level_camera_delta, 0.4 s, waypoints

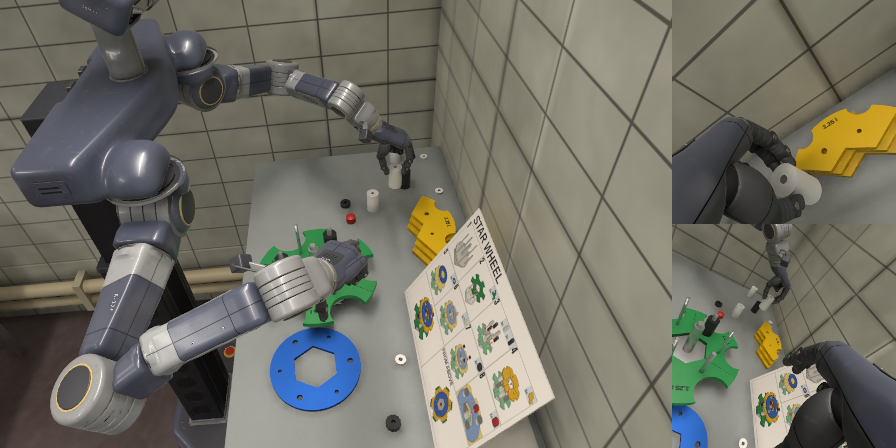R -46 658 536, 9 98 19, 41 -21 89, 96, tips 15 -12 123, 24 106 124, 6 106 126, -10 40 66, -21 39 60. L 96 788 1017, 0 100 -1, -99 0 -11, 25, tips 16 -25 124, 24 -65 125, 6 -64 126, -10 -43 56, -22 -41 51. Base. Camera 974, -5 69 72, 100 7 0

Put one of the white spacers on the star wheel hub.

R500500500t500500500i500500500m500500500r500500500l500500500 L429462377500526500486t501477494i498510497m500512495r500500500l500500500 B500500500
